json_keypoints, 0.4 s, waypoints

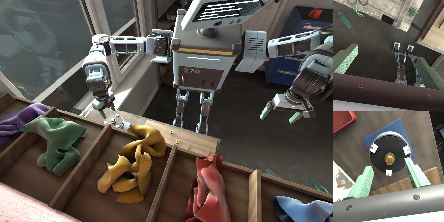R 426 -480 985, 1 -1 -100, -92 40 -1, 60. L 432 340 1122, 0 0 -100, 0 -100 0, 110. Base. Camera 940 -54 1685, -63 -12 -76, -18 98 -1
{"right": {"points": [425.0, -479.5, 1105.3, 463.2, -496.2, 985.9, 389.3, -464.4, 984.9]}, "left": {"points": [432.4, 340.3, 1241.6, 432.5, 275.3, 1121.6, 432.5, 405.3, 1121.6]}, "base": [0.0, 0.0, 0.000]}

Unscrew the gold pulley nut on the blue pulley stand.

{"right": {"points": [425.3, -479.2, 1101.8, 462.7, -496.6, 982.1, 389.7, -462.9, 981.5]}, "left": {"points": [432.5, 340.2, 1241.6, 432.5, 275.2, 1121.6, 432.5, 405.2, 1121.6]}, "base": [-0.2, -0.2, 0.000]}
